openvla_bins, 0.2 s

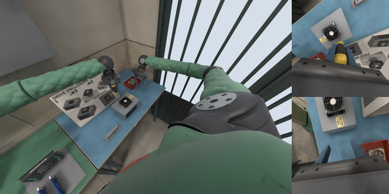R -70 -118 880, -26 84 48, -81 -46 36, 66. L -227 -56 713, 0 64 77, -97 18 -14, 29. Base. Head -38 50. Camera 768, 0 -64 -77

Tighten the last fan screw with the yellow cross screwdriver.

128 128 128 128 128 128 153 128 128 128 128 134 135 0 128 128 128 128 128
